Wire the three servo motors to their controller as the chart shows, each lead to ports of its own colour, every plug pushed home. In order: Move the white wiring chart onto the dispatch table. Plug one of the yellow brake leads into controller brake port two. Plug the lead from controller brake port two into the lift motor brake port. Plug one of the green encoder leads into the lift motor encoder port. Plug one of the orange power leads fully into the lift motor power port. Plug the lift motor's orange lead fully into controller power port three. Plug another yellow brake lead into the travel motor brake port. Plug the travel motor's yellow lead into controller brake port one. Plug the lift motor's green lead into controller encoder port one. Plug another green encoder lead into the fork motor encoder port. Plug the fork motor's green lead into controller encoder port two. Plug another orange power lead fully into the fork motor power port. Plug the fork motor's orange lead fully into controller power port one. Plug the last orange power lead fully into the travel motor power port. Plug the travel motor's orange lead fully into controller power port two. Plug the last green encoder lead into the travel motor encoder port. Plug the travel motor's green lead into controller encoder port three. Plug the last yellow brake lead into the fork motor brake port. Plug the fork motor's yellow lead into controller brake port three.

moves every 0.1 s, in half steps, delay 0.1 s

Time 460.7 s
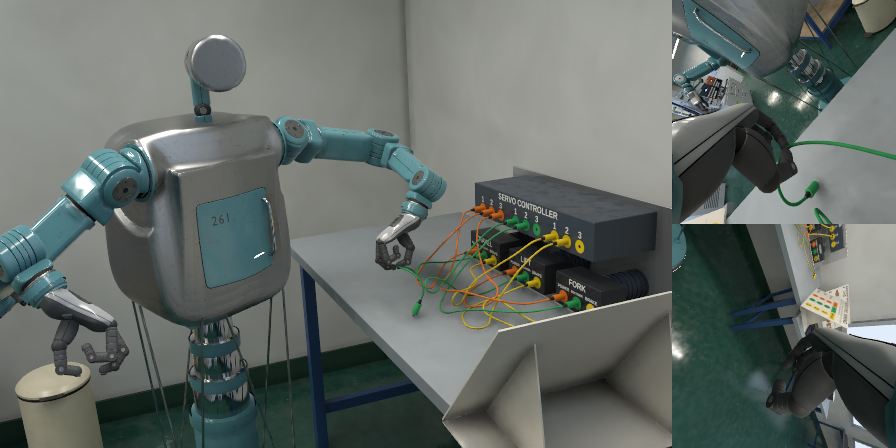C516 R397624481506586449594512531012t517528607i518566608m506544574e331609543 L524645635508598480595499533000t518463606i520449608m507455563e522582713

L491536524
L490536526
L490536526
L490536526
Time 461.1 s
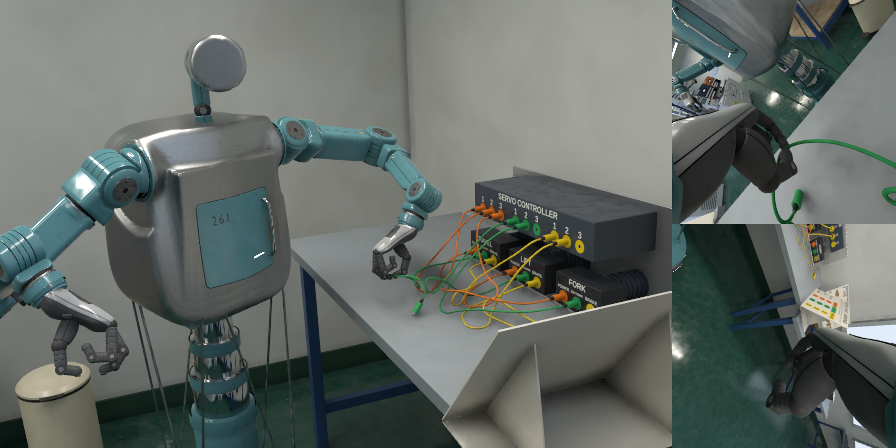C516 R397624481506586449594512531012t517528607i518566608m506544574e331609543 L522653640507598480594500533000t518463606i520449608m507455563e520581716

L490534526
L490534526
L493534525
L493534523
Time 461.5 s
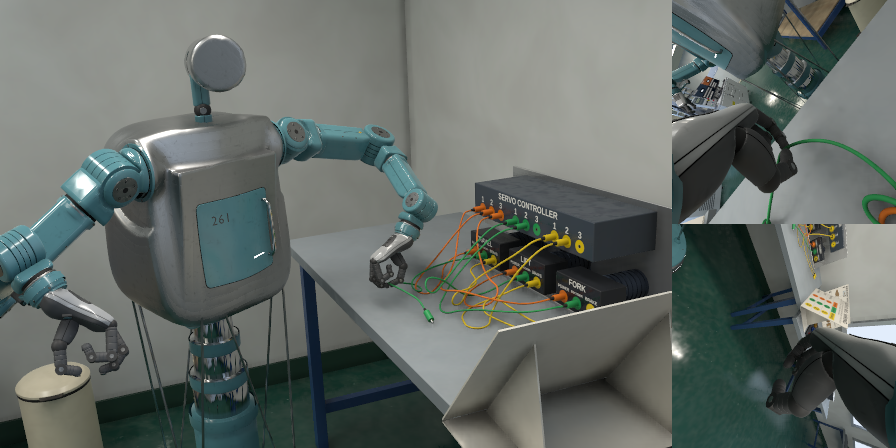C516 R397624481506586449594512531012t517528607i518566608m506544574e331609543 L520660645507598480594500533000t518463606i520449608m507455563e519581718

L494532521
L493532519
L493530517
L494528515t501490495i501510494
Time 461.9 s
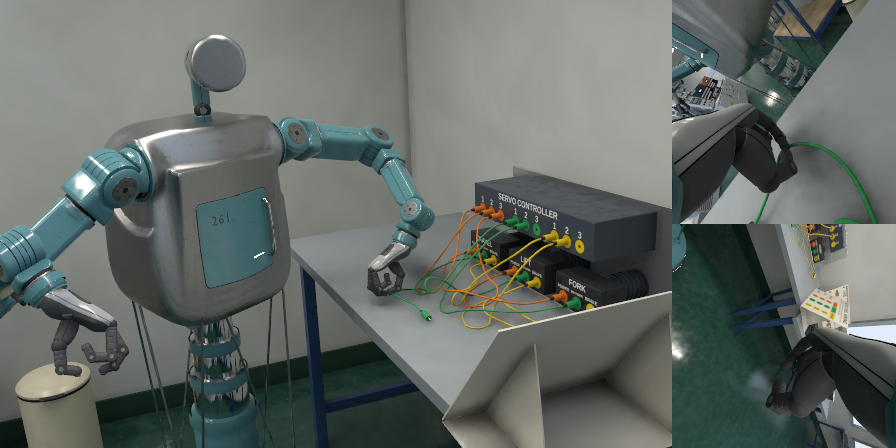C516 R397624481506586449594512531012t517528607i518566608m506544574e331609543 L518667650507598480594500533000t518463606i520449608m507455563e518581719

L497518510t500496498i500502497m500500503
L499506504t499508500i498488499m500501506
Lt499514500i497479500m500501510
Lt499516501i497479500m500501508
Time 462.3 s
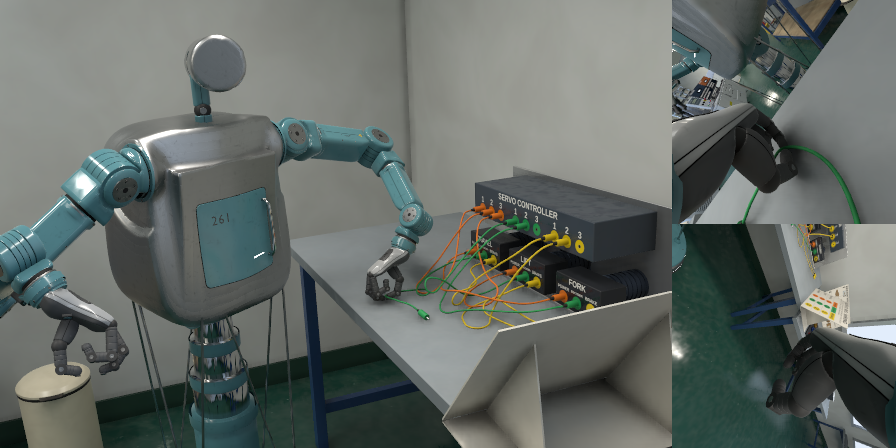C516 R397624481506586449594512531012t517528607i518566608m506544574e331609543 L518670651507598480594500533002t518466606i519442607m507456567e517582719

Lt499512502i498488500m500500505
Lt499505500i499496500
hold
hold
hold
